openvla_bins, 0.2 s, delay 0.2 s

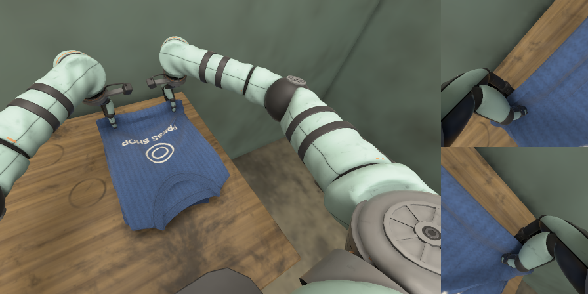R -161 -133 649, 4 79 62, -50 -52 69, 5, tips 13 28 104, 17 45 104, 4 46 104. L -320 -71 581, 3 78 62, 50 53 -69, 4, tips 13 -30 104, 17 -46 105, 3 -47 105. Base. Head -30 42. Camera 526, 8 -63 -77

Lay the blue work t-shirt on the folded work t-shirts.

126 127 131 130 127 129 0 128 128 128 128 128 128 128 128 128 126 127 132 130 128 130 0 128 128 128 128 128 128 128 128 128 128 128 128 128 128
